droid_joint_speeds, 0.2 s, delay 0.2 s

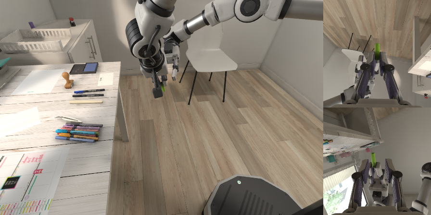R joints 95 -9 39 60 -94 -116, 615 23 906, -48 79 -38, -88 -42 23, 34. L joints 130 -7 99 66 -38 -100, 598 92 921, 13 -52 -84, 78 58 -24, 10. Torso joints 633. Camera 314 480 1234, 43 -60 -67, -80 -60 2

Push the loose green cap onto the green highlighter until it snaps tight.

[-0.07, -0.04, -0.16, -0.08, -0.03, 0.06, 0.65, -0.04, -0.05, -0.10, -0.18, -0.05, 0.10, 1.00, 0.000]
